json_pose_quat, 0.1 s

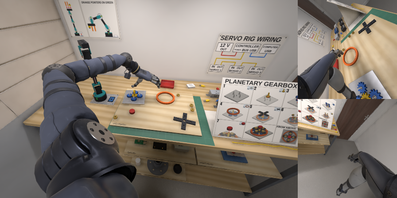R 388 -434 268, 0 0 -100, 100 0 0, 96, tips 15 -12 123, 21 106 124, 4 106 125, -13 107 122, -28 104 102. L 479 577 111, 12 15 -98, -78 62 0, 96, tips 15 37 106, 21 -129 107, 4 -130 108, -13 -131 104, -31 -125 83. Base. Head 52 40. Camera 102 67 547, 47 60 -64, 79 -62 0
{"right": {"position": [0.388, -0.434, 0.268], "rotation": [0.000, 0.707, 0.707, 0.000], "gripper": 0.096, "thumb": [0.015, -0.012, 0.123], "index": [0.021, 0.106, 0.124], "middle": [0.004, 0.106, 0.125], "ring": [-0.013, 0.107, 0.122], "little": [-0.028, 0.104, 0.102]}, "left": {"position": [0.479, 0.577, 0.111], "rotation": [0.085, -0.431, 0.897, 0.043], "gripper": 0.096, "thumb": [0.015, 0.037, 0.106], "index": [0.021, -0.129, 0.107], "middle": [0.004, -0.130, 0.108], "ring": [-0.013, -0.131, 0.104], "little": [-0.031, -0.125, 0.083]}, "base": [0.000, 0.000, 0.000], "head": [0.905, 0.696]}

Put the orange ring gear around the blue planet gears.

{"left": {"position": [0.524, 0.550, 0.107], "rotation": [0.059, -0.517, 0.853, 0.026], "index": [0.022, -0.129, 0.107], "ring": [-0.012, -0.131, 0.105]}}
